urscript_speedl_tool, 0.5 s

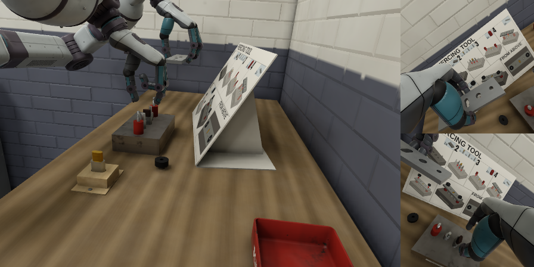R -132 185 727, -1 100 0, 99 1 -14, 23, tips 22 28 153, 23 88 155, 8 55 92. L -62 96 933, -1 100 0, -99 -1 11, 46, tips 21 -24 153, 30 -90 154, 6 -91 154. Base. Camera 308, 2 36 93, 100 -7 0

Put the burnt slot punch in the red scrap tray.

speedl(in_tool([0.008, 0.000, 0.020, -0.01, 0.00, 0.01]), a=5) # right
rq_move(204) # right
set_thumb([0.000, 0.000, 0.000]) # right
set_index([0.000, 0.000, 0.000]) # right
set_middle([0.000, 0.000, 0.000]) # right
speedl(in_tool([-0.021, -0.005, -0.005, 0.00, 0.00, 0.00]), a=5) # left
rq_move(188) # left
set_thumb([0.000, 0.000, 0.000]) # left
set_index([0.000, 0.000, 0.000]) # left
set_middle([0.000, 0.000, 0.000]) # left
set_base([0.000, 0.000, 0.000])
